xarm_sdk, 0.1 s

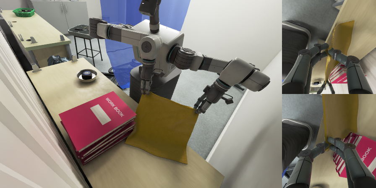R 423 256 199, 5 17 -98, 92 37 11, 0, tips 0 -9 146, 12 4 147, -12 8 146. L 325 503 199, 21 -14 -97, 92 37 15, 0, tips 0 6 142, 12 -9 145, -12 -8 145. Camera 832 559 633, -57 -48 -67, -71 70 11
right.set_servo_cartesian([422.5, 256.2, 198.7, 173.5, -8.1, 112.7])
right.set_gripper_position(0)
right.move_thumb(0.0, -8.5, 145.6)
right.move_index(11.5, 4.0, 147.1)
right.move_middle(-11.5, 8.2, 146.4)
left.set_servo_cartesian([324.6, 502.8, 198.8, 171.5, 11.6, 110.1])
left.set_gripper_position(0)
left.move_thumb(0.0, 5.5, 141.9)
left.move_index(11.5, -9.0, 145.2)
left.move_middle(-11.5, -8.4, 144.7)

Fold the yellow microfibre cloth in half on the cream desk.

right.set_servo_cartesian([423.8, 249.0, 248.5, 173.0, -8.1, 111.6])
right.move_thumb(0.0, 5.4, 139.3)
right.move_index(11.5, -7.4, 141.7)
right.move_middle(-11.5, -2.3, 141.9)
left.set_servo_cartesian([330.1, 497.9, 248.0, 170.0, 16.8, 108.2])
left.move_thumb(0.0, -13.0, 131.0)
left.move_index(11.5, 8.6, 136.2)
left.move_middle(-11.5, 7.9, 136.8)
